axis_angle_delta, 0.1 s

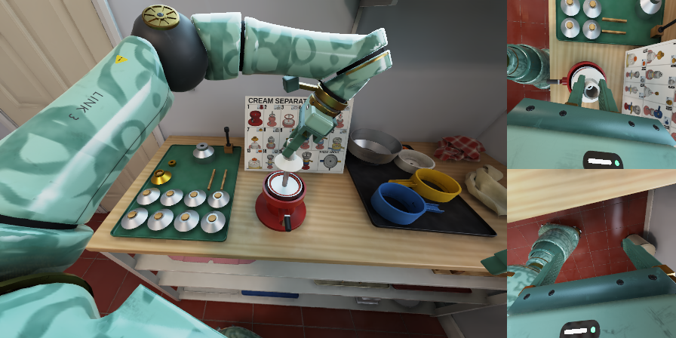R 400 -341 216, 0 0 -100, 37 -93 0, 110. L 498 84 259, -8 42 -90, 99 17 -1, 25. Base. Head 23 43. Camera 147 32 509, 67 28 -68, 39 -92 0

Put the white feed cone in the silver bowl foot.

right position: 0.0 0.0 0.0
left position: 0.1 0.0 -0.9; rotation: -0.61 -0.71 -0.36 0.4; gripper: 2.2
base: 0.0 0.0 0.0
